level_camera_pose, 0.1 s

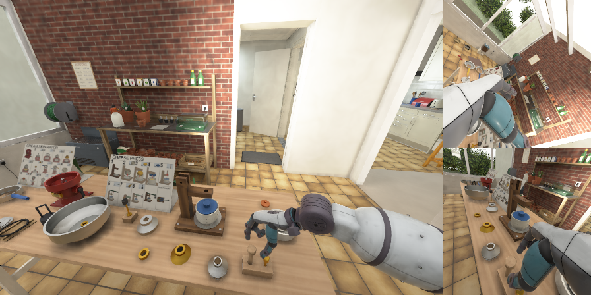R 125 542 352, -29 94 -20, -55 1 84, 34, tips 21 21 153, 21 95 155, 9 54 93. L -563 -53 251, 43 12 90, 89 -20 -40, 119, tips 21 13 152, 30 -130 154, 6 -130 154. Base. Camera 674, 0 40 91, 100 0 0
R531635338471594480445501584034t500500500i500500500m500500500 L359487313543512590589480460119t500500500i500500500m500500500 B500500500

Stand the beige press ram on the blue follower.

R529638337471594481445501584034
